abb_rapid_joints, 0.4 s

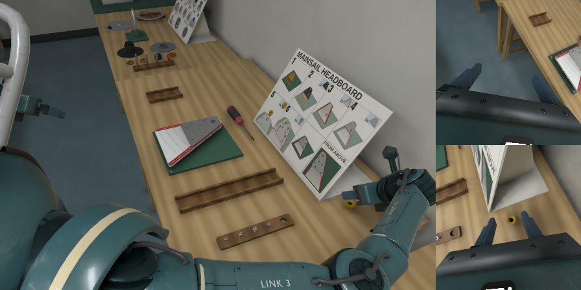R joints 60 58 -53 45 -73 65 -64, 596 -509 914, 51 40 -76, 60 -80 -1, 54. L joints 63 89 -63 134 -129 65 62, 446 365 1030, 70 11 -71, 15 -99 0, 110. Torso joints 404. Base. Camera -70 -406 1541, 71 31 -63, 40 -92 0
T_ROB_R: MoveAbsJ [59.6,57.7,-52.9,44.6,-72.6,65.3,-63.9], vmax, fine, tool0;
T_ROB_R: g_MoveTo 54.4;
T_ROB_L: MoveAbsJ [62.5,89.4,-62.8,134.0,-128.8,65.0,62.1], vmax, fine, tool0;
T_ROB_L: g_MoveTo 109.5;
Set_torso [404.4];
Set_base [0.0,0.0,0.0];

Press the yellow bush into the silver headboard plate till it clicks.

T_ROB_R: MoveAbsJ [59.4,56.7,-52.9,43.1,-72.8,64.7,-64.8], vmax, fine, tool0;
T_ROB_R: g_MoveTo 41.5;
T_ROB_L: MoveAbsJ [62.5,89.4,-62.8,133.9,-128.8,65.0,62.1], vmax, fine, tool0;
Set_base [0.1,0.1,0.0];
